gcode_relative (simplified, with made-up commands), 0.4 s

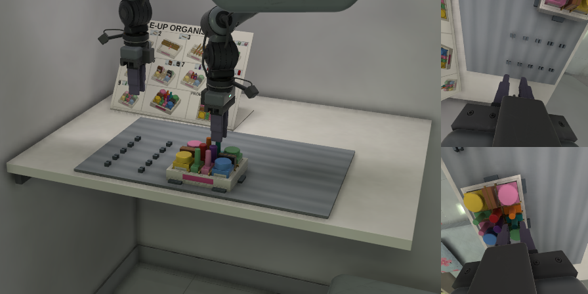R 249 69 106, 0 0 -100, 88 -47 -1, 24. L 430 269 172, -1 0 -100, -89 46 1, 24. Base. Camera -1319 312 767, 90 -14 -40, -14 -99 3

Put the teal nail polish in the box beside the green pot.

T1 G91 G1 X0.1 Y0.8 Z20.0
